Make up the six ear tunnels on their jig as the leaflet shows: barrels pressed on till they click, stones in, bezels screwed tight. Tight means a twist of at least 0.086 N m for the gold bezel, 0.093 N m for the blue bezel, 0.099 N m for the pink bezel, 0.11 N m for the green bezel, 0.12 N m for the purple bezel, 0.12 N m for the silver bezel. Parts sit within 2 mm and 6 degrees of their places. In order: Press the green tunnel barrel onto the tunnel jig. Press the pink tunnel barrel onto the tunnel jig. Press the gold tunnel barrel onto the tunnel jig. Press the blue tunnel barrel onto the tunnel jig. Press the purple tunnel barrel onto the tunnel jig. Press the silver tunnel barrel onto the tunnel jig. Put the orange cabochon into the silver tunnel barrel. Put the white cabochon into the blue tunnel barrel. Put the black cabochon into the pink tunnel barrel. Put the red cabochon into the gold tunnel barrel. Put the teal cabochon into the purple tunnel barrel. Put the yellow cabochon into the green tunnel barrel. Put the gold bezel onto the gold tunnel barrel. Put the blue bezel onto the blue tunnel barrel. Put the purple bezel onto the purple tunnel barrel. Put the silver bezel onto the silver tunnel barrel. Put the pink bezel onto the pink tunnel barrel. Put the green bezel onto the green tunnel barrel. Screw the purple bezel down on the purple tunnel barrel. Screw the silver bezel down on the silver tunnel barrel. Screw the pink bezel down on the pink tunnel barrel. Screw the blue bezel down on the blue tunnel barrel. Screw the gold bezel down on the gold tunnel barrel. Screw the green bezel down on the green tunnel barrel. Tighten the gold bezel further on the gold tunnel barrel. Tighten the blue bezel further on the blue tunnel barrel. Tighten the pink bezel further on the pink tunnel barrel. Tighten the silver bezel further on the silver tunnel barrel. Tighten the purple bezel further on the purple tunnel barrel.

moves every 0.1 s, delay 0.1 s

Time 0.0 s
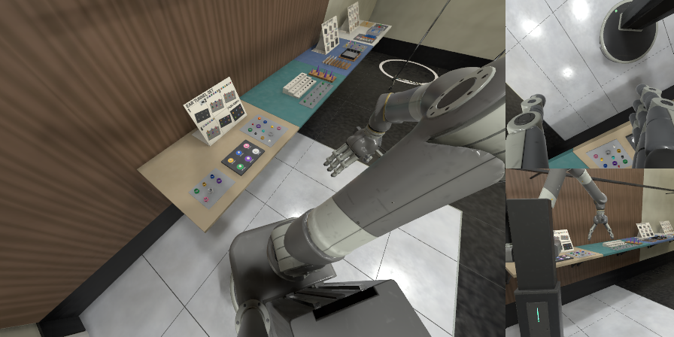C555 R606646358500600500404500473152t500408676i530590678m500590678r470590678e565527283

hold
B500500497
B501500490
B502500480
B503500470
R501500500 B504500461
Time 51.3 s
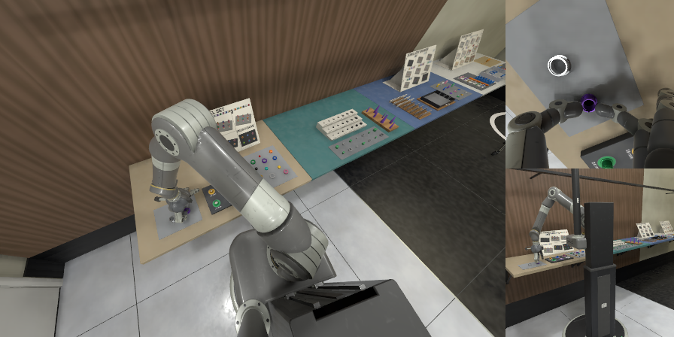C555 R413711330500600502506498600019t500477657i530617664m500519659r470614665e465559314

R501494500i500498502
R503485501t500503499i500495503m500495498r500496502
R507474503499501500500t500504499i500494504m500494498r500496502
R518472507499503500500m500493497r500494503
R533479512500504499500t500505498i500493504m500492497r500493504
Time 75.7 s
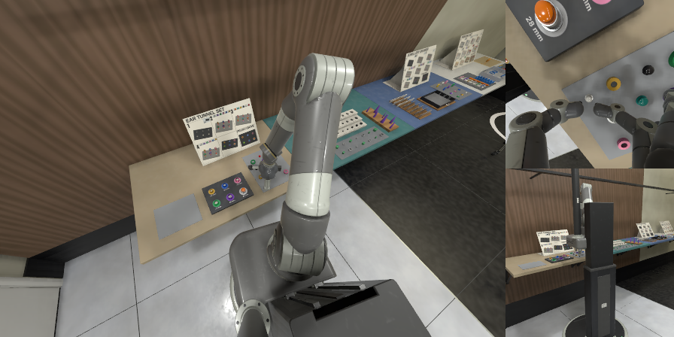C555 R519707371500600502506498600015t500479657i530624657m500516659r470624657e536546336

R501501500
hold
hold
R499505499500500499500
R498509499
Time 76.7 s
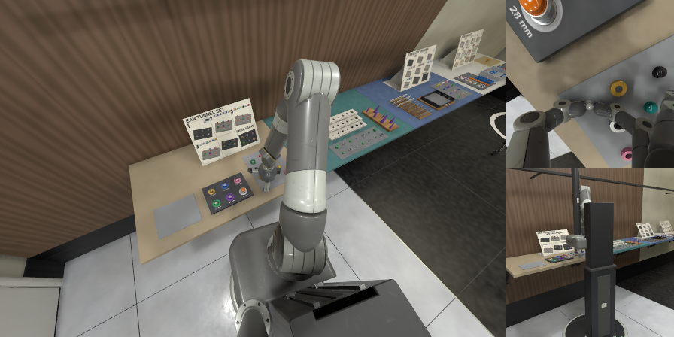C555 R519713371500600502506498600009t500483658i530625657m500515660r470625657e532551340

Rt500499499m500499499
Rt500501498i500499501m500496497r500498501
Ri500495504m500495497r500494505
Rt500502498i500492506r500493506
Rt500503499i500492507r500492506
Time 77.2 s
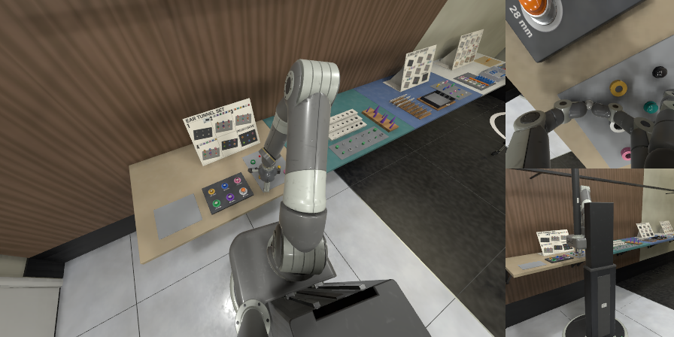C555 R519713371501600502506498600006t500483657i530621660m500513659r470621660e532551340

R500499500i500492506m500496499r500492506
R500495500i500492506r500492506e506497497
R499488500500499500500i500492505m500495498r500492505
R495476500500498499500t500504498i500492505r500492505
R488468499500497499500i500492505m500494497r500492505
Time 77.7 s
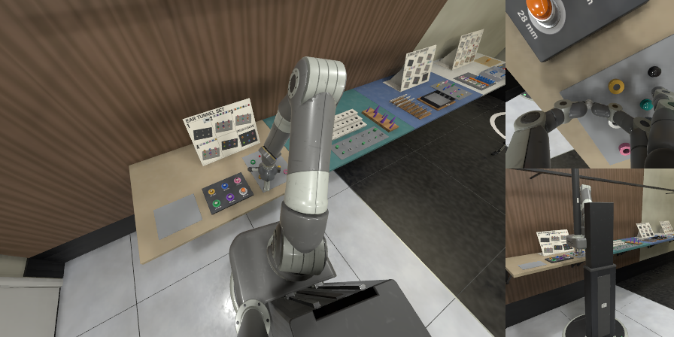C555 R519709371501600502505498600006t500484658i530609669m500513660r470609669e534549338

R473472497500494497500i500492505r500492505
R459482496499490495500i500493504r500492504
R449492496499488494500
R447498496500488494500
R448501495501487494500i500498501r500496502
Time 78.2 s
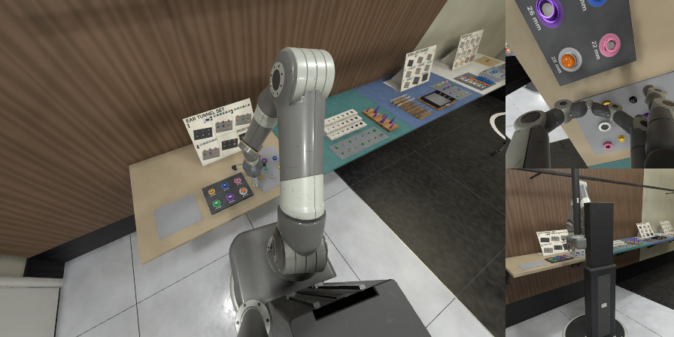C555 R499698369508600503488498599006t500484658i530600675m500513660r470598675e523541330

R449501495501487494500e464508500
R448500495501488495500
R449500496502488495500
R452502495502488495500
R455504495502489496500
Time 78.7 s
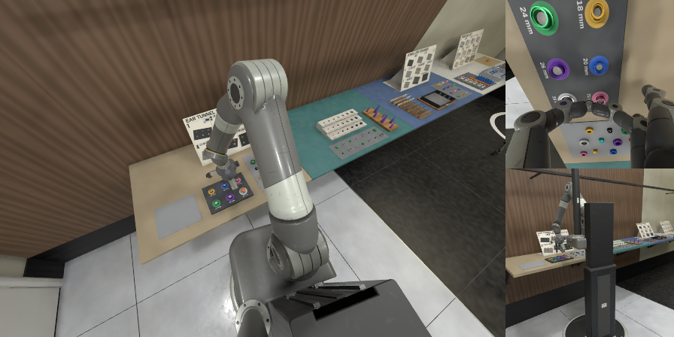C555 R471699367518598508465499594006t500484658i530598675m500513660r470595677e501546330

R467508496502492497500
R481511499501495498500
R494510501501497499500
R502507502
R504504502500500501500
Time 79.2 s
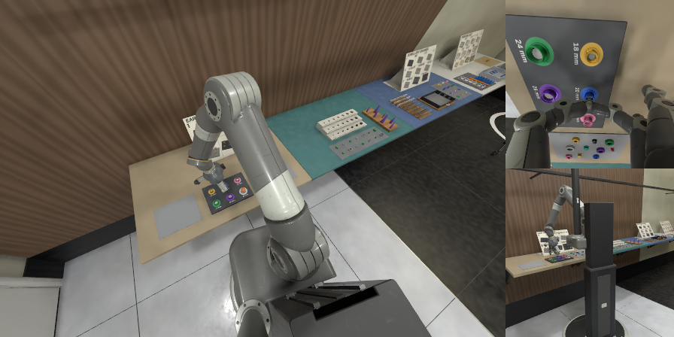C555 R459703366522597512454499589006t500484658i530598675m500513660r470595677e489552330

R503503502
hold
hold
hold
R501500500
R501501501
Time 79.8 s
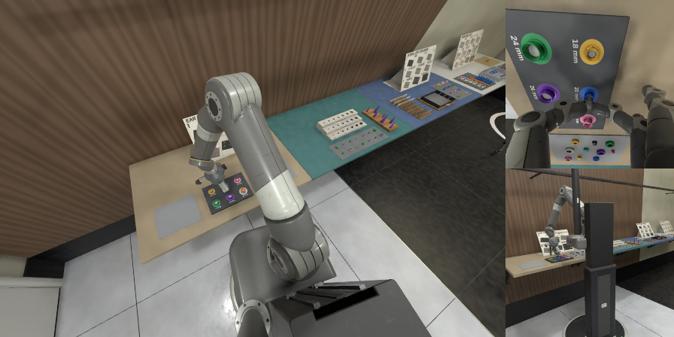C555 R459704367521597512454498589006t500484658i530598675m500513660r470595677e489553331

R501502501
R500503501
R500503500
R499502499
R498501499
